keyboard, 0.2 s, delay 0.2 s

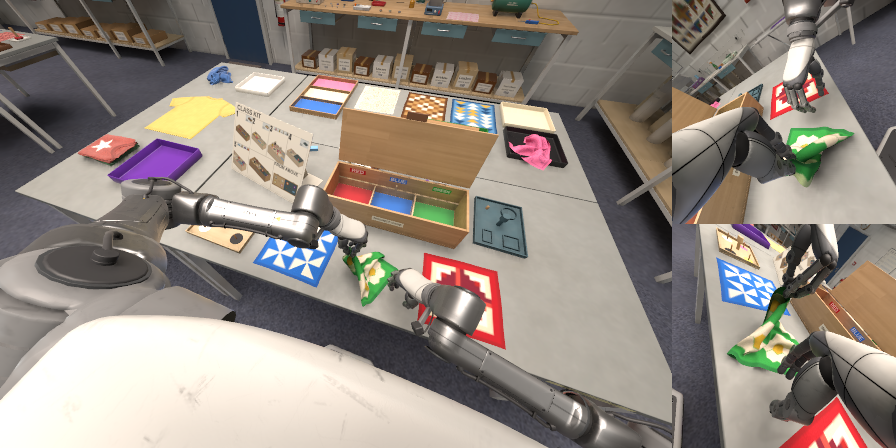R 192 677 217, 0 100 0, -42 0 91, 40, tips 14 22 134, 25 79 135, 7 79 135, -12 79 132. L 46 612 331, 0 100 0, -100 0 -1, 0, tips 17 -41 135, 26 -55 136, 6 -55 136, -11 -51 132. Base. Head 20 54. Camera 744, 0 82 58, 100 0 0

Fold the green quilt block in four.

R> d10 r10 w2 L> d7 r24 w9 j2
